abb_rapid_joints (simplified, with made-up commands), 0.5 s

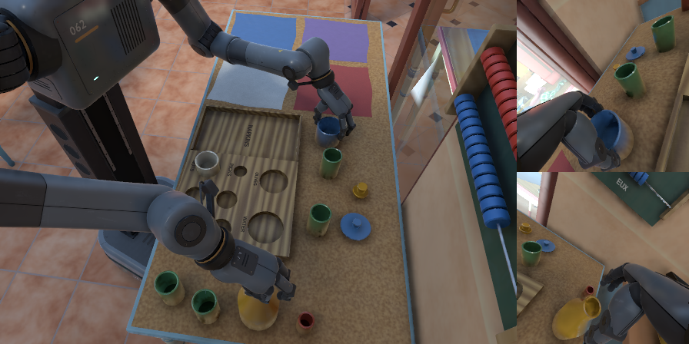R joints 98 81 -118 115 58 -31 62, 609 -241 199, -1 0 -100, 97 23 -1, 81, tips 16 -2 123, 28 95 125, 6 95 125, -13 40 67. L joints 0 24 -5 109 23 -69 4, 545 305 51, -1 -1 -100, -99 15 1, 66, tips 17 -5 124, 27 -88 125, 6 -87 125, -13 -42 57. Torso joints 699. Base. Camera 719 -433 836, -29 51 -81, 87 49 0
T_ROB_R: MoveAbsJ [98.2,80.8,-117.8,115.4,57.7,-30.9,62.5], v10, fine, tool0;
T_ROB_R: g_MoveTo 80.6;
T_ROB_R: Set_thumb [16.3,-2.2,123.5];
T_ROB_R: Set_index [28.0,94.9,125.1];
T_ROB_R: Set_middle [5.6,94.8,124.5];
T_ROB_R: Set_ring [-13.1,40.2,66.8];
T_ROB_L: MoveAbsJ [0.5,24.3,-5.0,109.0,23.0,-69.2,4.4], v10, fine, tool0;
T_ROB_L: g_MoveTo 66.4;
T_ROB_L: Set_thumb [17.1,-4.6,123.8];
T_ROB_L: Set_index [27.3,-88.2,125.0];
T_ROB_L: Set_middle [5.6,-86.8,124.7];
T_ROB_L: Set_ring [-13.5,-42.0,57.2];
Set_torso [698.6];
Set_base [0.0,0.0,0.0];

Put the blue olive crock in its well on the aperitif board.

T_ROB_R: MoveAbsJ [97.5,80.7,-117.7,115.4,56.5,-30.7,63.4], v10, fine, tool0;
T_ROB_R: g_MoveTo 80.7;
T_ROB_R: Set_thumb [16.5,-1.3,123.5];
T_ROB_R: Set_index [28.2,95.3,124.9];
T_ROB_R: Set_middle [5.6,95.0,124.5];
T_ROB_R: Set_ring [-13.2,40.1,66.0];
T_ROB_L: MoveAbsJ [0.7,24.5,-4.8,109.7,23.2,-70.1,4.7], v10, fine, tool0;
T_ROB_L: g_MoveTo 51.4;
T_ROB_L: Set_thumb [18.4,-22.6,123.1];
T_ROB_L: Set_index [26.4,-79.6,125.1];
T_ROB_L: Set_middle [5.6,-77.3,123.6];
T_ROB_L: Set_ring [-13.2,-41.2,57.9];
Set_base [0.1,0.0,0.0];
